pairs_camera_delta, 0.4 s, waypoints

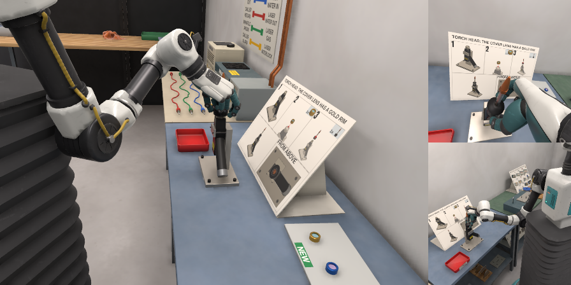R 19 -94 896, 4 68 73, 96 18 -22, 43, tips 15 18 124, 24 76 125, 6 76 125, -10 41 64, -22 40 57. Base. Camera 507, 6 -90 -43

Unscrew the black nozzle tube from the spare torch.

position x=-1 y=-2 z=+2 rotation rx=-2.8 ry=+36.8 rz=+17.8 grip=-1 thumb thumb_x=+0 thumb_y=+0 thumb_z=+0 index index_x=+0 index_y=+0 index_z=+0 middle middle_x=+0 middle_y=+0 middle_z=+0 ring ring_x=+0 ring_y=-1 ring_z=+2 little little_x=+0 little_y=+0 little_z=+2 | base forward=+0 left=+0 turn_left=+0.0
